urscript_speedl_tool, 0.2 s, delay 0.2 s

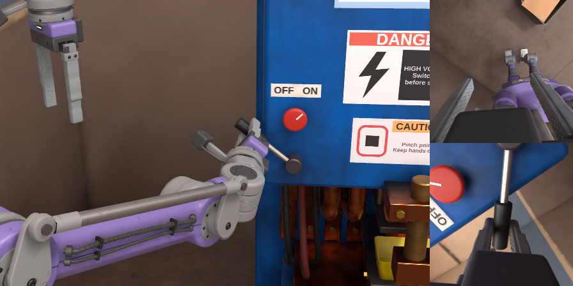R 54 468 1094, 12 0 99, -63 77 7, 22. L -243 353 935, 0 100 0, 61 0 -79, 80. Camera 1695, -1 41 91, 100 2 0

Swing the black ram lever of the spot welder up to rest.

speedl(in_tool([0.001, -0.013, -0.003, -0.01, 0.01, 0.11]), a=5) # right
rq_move(211) # right
speedl(in_tool([0.000, 0.000, 0.000, 0.00, 0.00, 0.00]), a=5) # left
rq_move(0) # left
